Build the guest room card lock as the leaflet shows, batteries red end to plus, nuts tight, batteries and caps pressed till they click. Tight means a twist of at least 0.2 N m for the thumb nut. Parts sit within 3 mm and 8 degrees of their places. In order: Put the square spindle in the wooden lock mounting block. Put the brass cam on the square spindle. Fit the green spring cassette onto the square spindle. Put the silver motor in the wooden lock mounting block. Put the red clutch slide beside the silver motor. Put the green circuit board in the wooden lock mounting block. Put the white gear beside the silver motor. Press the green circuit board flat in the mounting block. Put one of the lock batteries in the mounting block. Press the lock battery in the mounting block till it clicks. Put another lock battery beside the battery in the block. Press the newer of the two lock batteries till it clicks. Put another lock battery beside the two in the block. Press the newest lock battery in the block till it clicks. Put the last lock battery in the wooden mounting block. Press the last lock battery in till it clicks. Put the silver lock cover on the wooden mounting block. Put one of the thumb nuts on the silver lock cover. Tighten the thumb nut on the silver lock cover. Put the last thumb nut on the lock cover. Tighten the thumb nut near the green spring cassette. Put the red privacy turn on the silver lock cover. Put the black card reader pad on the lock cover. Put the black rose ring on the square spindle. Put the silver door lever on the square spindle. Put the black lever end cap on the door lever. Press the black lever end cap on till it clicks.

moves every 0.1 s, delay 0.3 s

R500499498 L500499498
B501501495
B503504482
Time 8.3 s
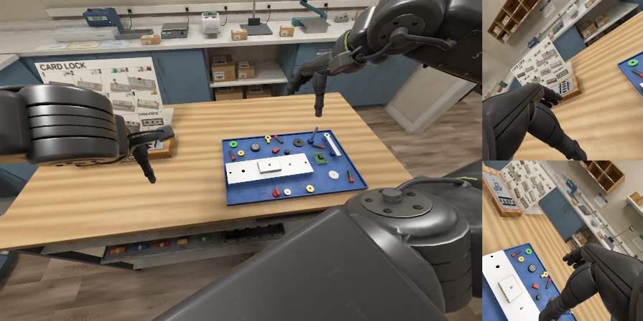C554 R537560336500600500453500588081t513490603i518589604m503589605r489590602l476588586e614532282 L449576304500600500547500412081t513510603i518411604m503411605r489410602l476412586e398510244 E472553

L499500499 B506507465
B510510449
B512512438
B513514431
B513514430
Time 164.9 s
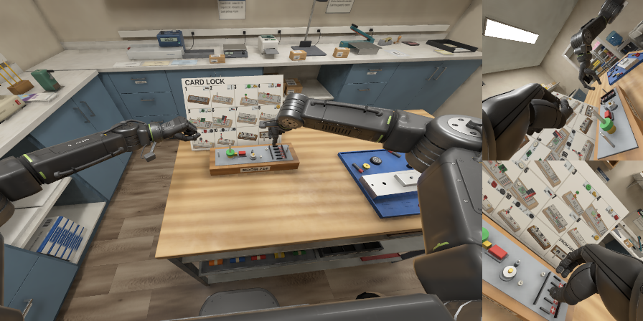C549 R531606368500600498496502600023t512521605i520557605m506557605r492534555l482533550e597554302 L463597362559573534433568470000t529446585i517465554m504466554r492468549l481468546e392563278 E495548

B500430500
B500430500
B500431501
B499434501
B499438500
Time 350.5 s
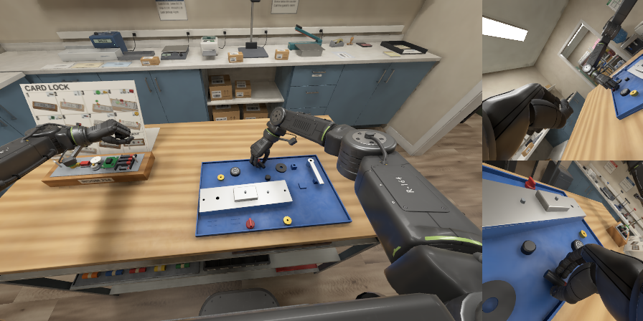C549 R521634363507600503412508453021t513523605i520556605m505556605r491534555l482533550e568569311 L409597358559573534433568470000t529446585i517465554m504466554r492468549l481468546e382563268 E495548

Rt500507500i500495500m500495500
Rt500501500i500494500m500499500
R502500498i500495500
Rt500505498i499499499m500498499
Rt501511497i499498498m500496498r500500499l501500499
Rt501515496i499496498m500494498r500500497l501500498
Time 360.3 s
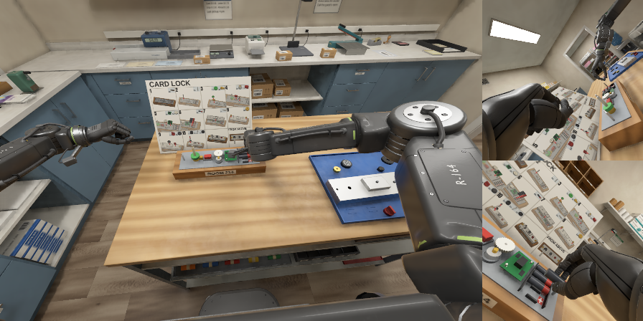C549 R507610360497596527491473596010t512529605i520552605m505552605r492536547l482535543e581552309 L409597358559573534433568470000t529446585i517465554m504466554r492468549l481468546e382563268 E495548

R502509499
R502507499
R501505499
hold
hold
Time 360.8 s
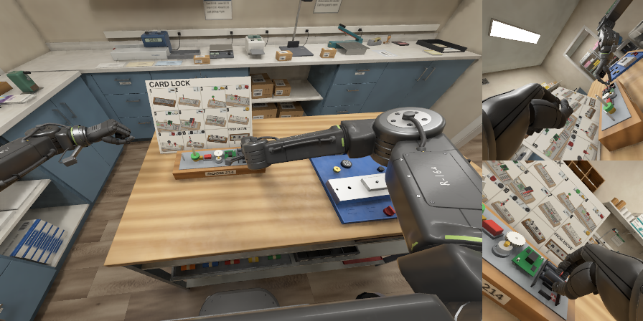C549 R505618360497596527491473596010t512529605i520552605m505552605r492536547l482535543e578556310 L409597358559573534433568470000t529446585i517465554m504466554r492468549l481468546e382563268 E495548

hold
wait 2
R502501498
hold
R502502498500500501500
R502502498
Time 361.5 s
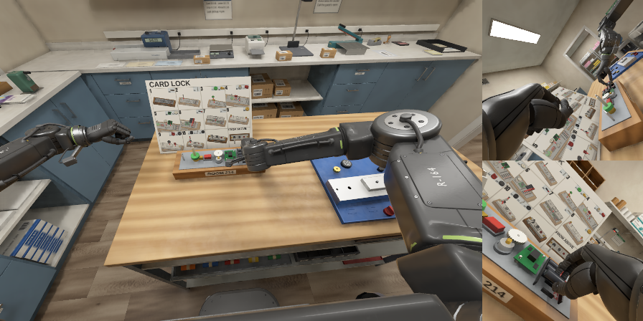C549 R504619360497596527491473596010t512529605i520552605m505552605r492536547l482535543e578557310 L409597358559573534433568470000t529446585i517465554m504466554r492468549l481468546e382563268 E495548

R502503498
R502503498500500501500
R502503498
R501502498500501501500
R501502498
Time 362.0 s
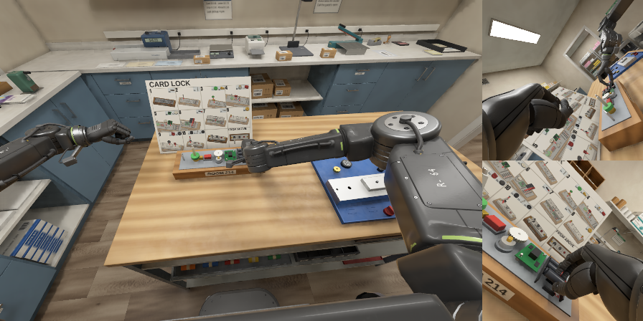C549 R505620359496596527492473596010t512529605i520552605m505552605r492536547l482535543e579558309 L409597358559573534433568470000t529446585i517465554m504466554r492468549l481468546e382563268 E495548

hold
R501502498
hold
R501502499
R501502499
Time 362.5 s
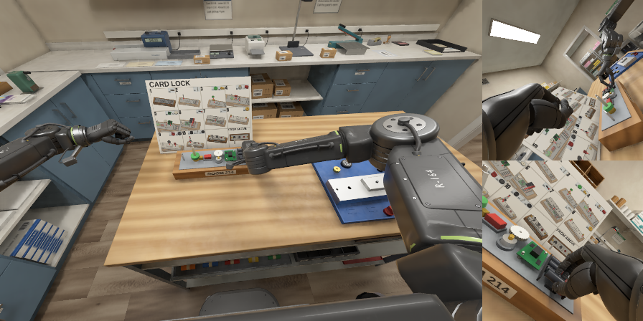C549 R505621359496596527493473596010t512529605i520552605m505552605r492536547l482535543e579559309 L409597358559573534433568470000t529446585i517465554m504466554r492468549l481468546e382563268 E495548

R501502499
R501502499
hold
hold
hold
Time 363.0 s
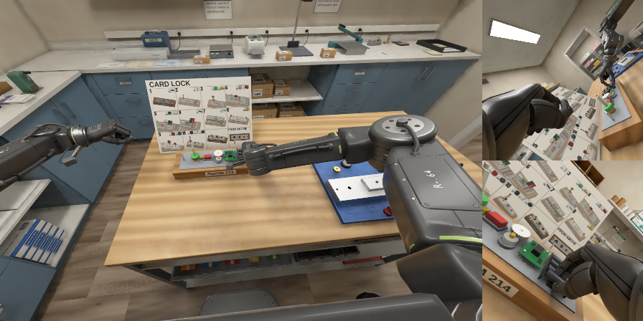C549 R505622359495596527493473596010t512529605i520552605m505552605r492536547l482535543e578559309 L409597358559573534433568470000t529446585i517465554m504466554r492468549l481468546e382563268 E495548

hold
hold
R501500500
R500500500
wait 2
Rt501508498i500496499m500495498
Rt500503499i500499499m500498499
Rt500499500i500501500m500501500
Rt500499500i500502500m500502500
Rt500498500i500503500m500502500
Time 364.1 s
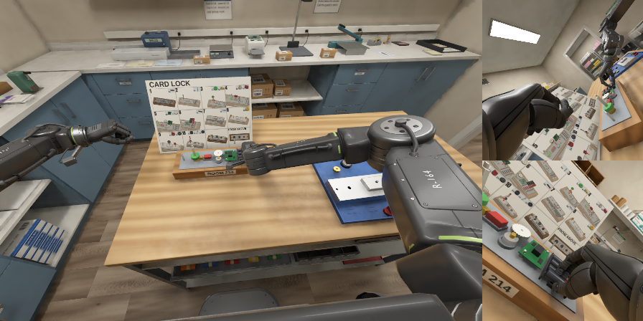C549 R505623359496596527493473596010t512529605i520551605m505552605r492536547l482535543e578560310 L409597358559573534433568470000t529446585i517465554m504466554r492468549l481468546e382563268 E495548

Rt500498500i500504500m500503500
Rt500496499i500505500m500505500
Rt501496500i500506501
Ri500506501m500505501
Rt500499500i500506501m500504501
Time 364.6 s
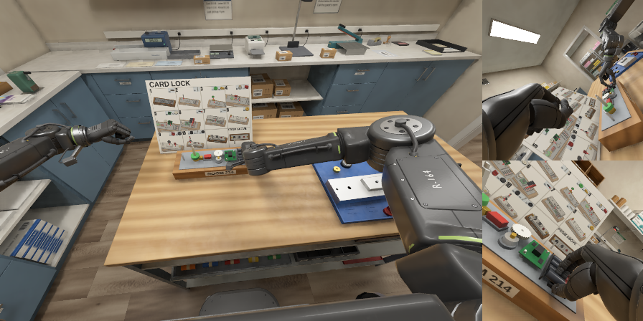C549 R504623359496596527493473596015t511526605i519553605m505554605r492536547l482535543e578560310 L409597358559573534433568470000t529446585i517465554m504466554r492468549l481468546e382563268 E495548

Ri500507501m500504501
Ri501507501
hold
Ri501505501
Rm500503501
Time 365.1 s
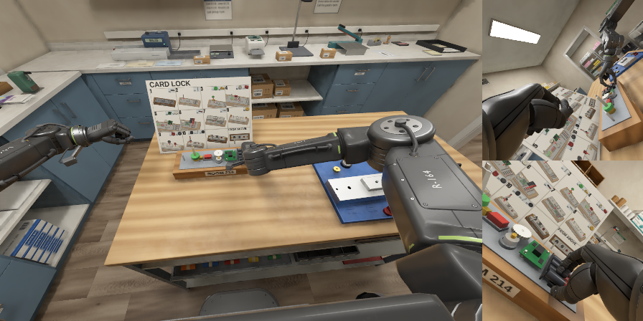C549 R504623359495596527493473596021t512523605i519556605m505557605r492536547l482535543e578560310 L409597358559573534433568470000t529446585i517465554m504466554r492468549l481468546e382563269 E495548

hold
hold
R502498501i501504501
R502496500i500497500m500503502
R502494500i500494500
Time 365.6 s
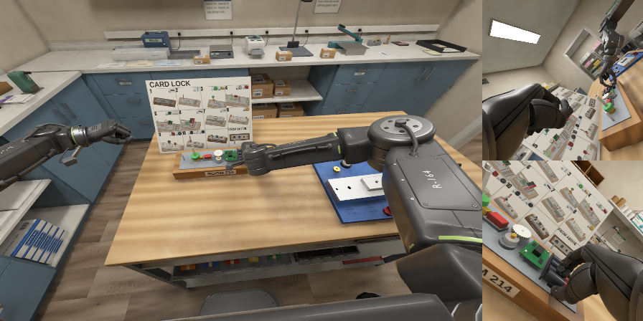C549 R504622359495596527493473596023t512523604i520560605m505558605r492536547l482535543e578560310 L409597358559573534433568470000t529446585i517465554m504466554r492468549l481468546e382563269 E495548

R501494499
R501493499496499499500t500499500m500497499r500499501l500499502e498491501
R501493500493499499500m500496499r500498505l500499504e497487502
R501493502490499498500t501500500m500496499r500499504l500498504e496486502
R501493502488499498500r500498504l500500502
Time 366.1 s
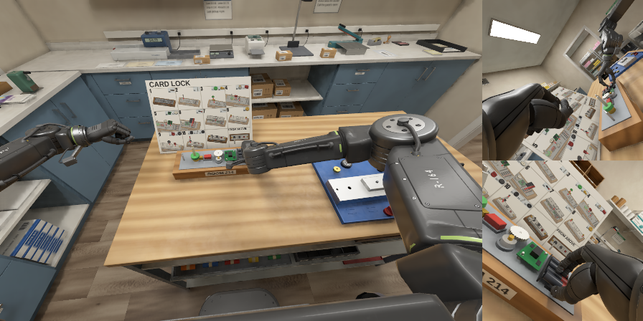C549 R505621359496596527493473596022t512523604i520556606m505560607r492536547l482535543e578559309 L409597358559573534433568470000t529446585i517465554m504466554r492468549l481468546e382563268 E495548

R501493503488499498500r500498503l500500501
R501494502488499498500l500500501
R500495501r500500502
R500496500495500499500r500501502l501500503
R501498499
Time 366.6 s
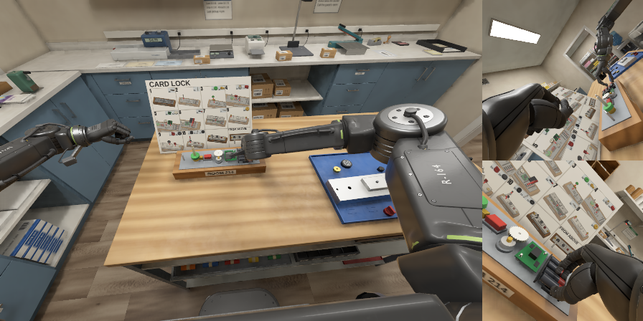C549 R505619360498599514491486599020t513523605i520556606m505556606r492533552l482533547e578554310 L409597358559573534433568470000t529446585i517465554m504466554r492468549l481468546e382563268 E495548

hold
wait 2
Rt500505500i500493500m500494500
R501500499
Rt500505500i500493500m500494500
Rt500505500i500493499m500494499
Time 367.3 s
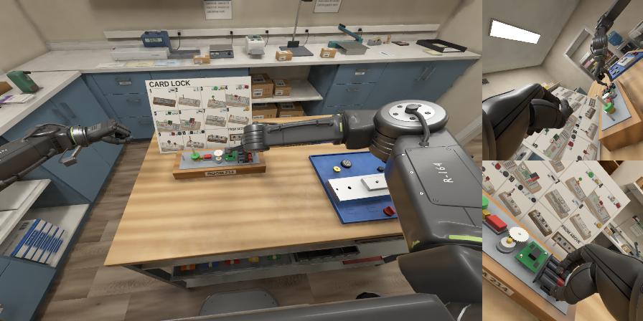C549 R505618360499600507490493599020t513523605i520556606m505556606r492534555l483533550e577552310 L409597358559573534433568470000t529446585i517465554m504466554r492468549l481468546e382563268 E495548

Rt500505500i500493500m500494500
Rt500505500m500495500
Rt500505500i500497500m500495500
Rt500505500
Rt500504499i499497499m500498499
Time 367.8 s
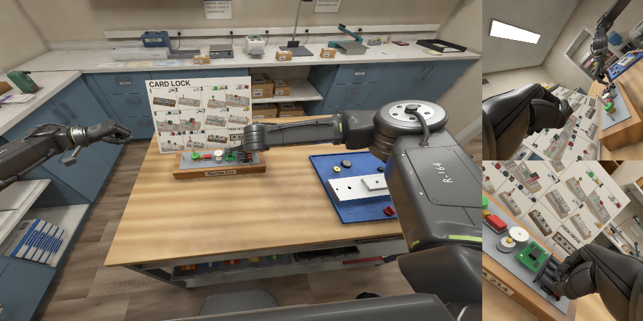C549 R505618360499600507490493599003t513530605i520545606m505546605r492534555l483533550e577552310 L409597358559573534433568470000t529446585i517465554m504466554r492468549l481468546e382563268 E495548

R501500499t500507497i499496498m500496498r500500498l500500498
Rt500508497
Rt501511496i498495498m499495497r500500497l500500498
R501500499l500500498
Rr500500498l500500498
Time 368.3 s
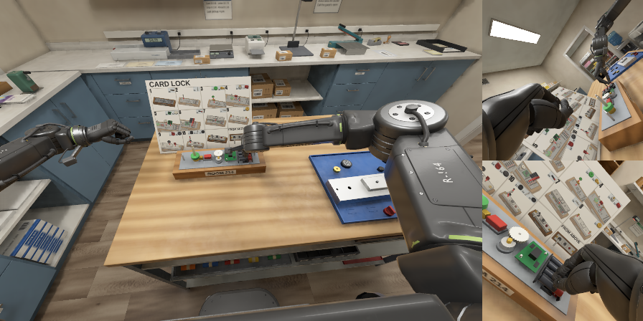C549 R505618360499600507490493599000t513535605i520542606m505542605r492534555l483533550e576552310 L409597358559573534433568470000t529446585i517465554m504466554r492468549l481468546e382563268 E495548

R501500499r500500498l500500498
R501500499r500500498l500500498
R501501499r500500498
Rr500500498l500501498
Rr500501498
R502500499l500501498
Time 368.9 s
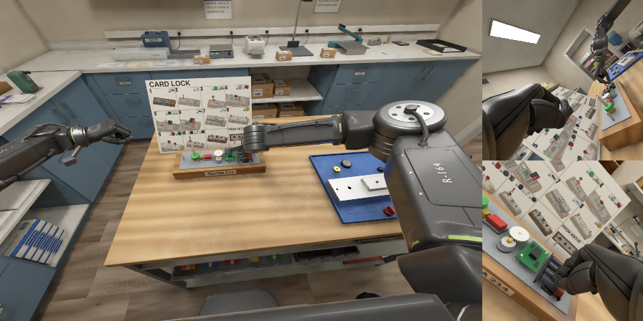C549 R505618360499600507490493599000t512537604i519542605m504541604r492534551l482533546e576553310 L409597358559573534433568470000t529446585i517465554m504466554r492468549l481468546e382563268 E495548

hold
R502501499r499501499l500501499
R501502499
R501503499
Rr500501499
R501502499
